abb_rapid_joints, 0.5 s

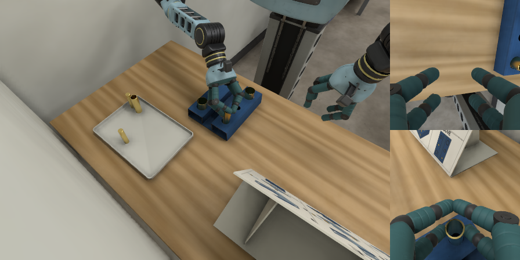R joints 50 35 -71 113 -136 46 -72, 479 53 102, 42 66 -62, 85 -53 0, 0, tips 18 -7 127, 19 4 127, -19 17 130, -19 -17 131. L joints 75 84 -74 130 -80 81 -45, 361 252 157, 0 -26 -97, -1 -97 26, 36, tips 19 27 132, 19 -26 131, -19 -26 131, -19 26 132. Torso joints 680. Base. Camera 840 243 594, -41 -38 -83, -63 77 -3
T_ROB_R: MoveAbsJ [49.9,35.3,-71.3,112.9,-136.1,45.7,-72.4], vmax, fine, tool0;
T_ROB_R: g_MoveTo 0.0;
T_ROB_R: Set_thumb [18.1,-7.3,127.3];
T_ROB_R: Set_index [18.6,4.1,126.5];
T_ROB_R: Set_middle [-18.6,16.8,130.5];
T_ROB_R: Set_ring [-18.6,-16.9,130.5];
T_ROB_L: MoveAbsJ [74.7,84.0,-73.6,130.0,-80.1,81.1,-45.3], vmax, fine, tool0;
T_ROB_L: g_MoveTo 36.4;
T_ROB_L: Set_thumb [18.6,26.6,131.6];
T_ROB_L: Set_index [18.6,-26.0,131.0];
T_ROB_L: Set_middle [-18.6,-25.8,131.2];
T_ROB_L: Set_ring [-18.6,25.7,131.6];
Set_torso [679.9];
Set_base [0.0,0.0,0.0];

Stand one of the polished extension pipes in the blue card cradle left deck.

T_ROB_R: MoveAbsJ [48.6,35.0,-72.0,111.4,-137.4,43.9,-72.8], vmax, fine, tool0;
T_ROB_R: Set_thumb [18.1,-1.5,124.5];
T_ROB_R: Set_index [18.6,-5.8,121.5];
T_ROB_R: Set_middle [-18.6,-5.2,120.4];
T_ROB_R: Set_ring [-18.6,5.1,120.5];
T_ROB_L: g_MoveTo 36.3;
T_ROB_L: Set_index [18.6,-25.6,131.2];
T_ROB_L: Set_middle [-18.6,-25.9,130.6];
T_ROB_L: Set_ring [-18.6,25.6,131.7];
Set_base [0.0,0.1,0.0];
